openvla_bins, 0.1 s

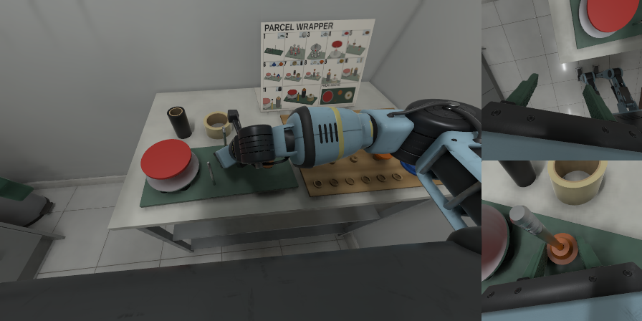R -46 -22 516, -37 4 93, 80 -48 35, 50. L -343 30 222, 3 50 87, 95 25 -18, 80. Base. Head -5 54. Camera 439, 0 -58 -81

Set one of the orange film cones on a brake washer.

128 128 128 128 128 128 97 128 128 128 128 128 128 186 128 128 128 128 128
